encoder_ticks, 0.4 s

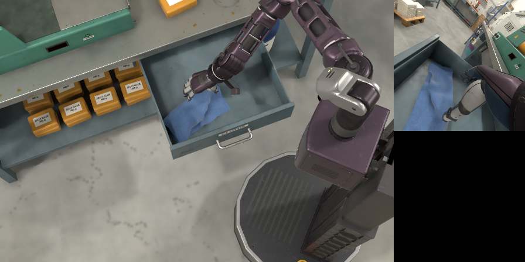R joints 79 45 -120 108 29 -32 63, 462 -104 823, 0 -1 -100, 80 60 -1, 78, tips 13 -5 104, 18 85 105, 3 86 105, -11 86 102, -24 86 87. Torso joints 699. Camera 147 503 2571, 15 -27 -95, -91 -41 -3
2946,2563,684,3273,2381,1683,2760,78,13,-5,104,18,85,105,3,86,105,-11,86,102,-24,86,87,699

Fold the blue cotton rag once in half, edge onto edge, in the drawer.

2908,2445,648,3170,2377,1802,2672,56,13,6,105,18,74,106,3,75,105,-11,74,102,-24,77,91,699
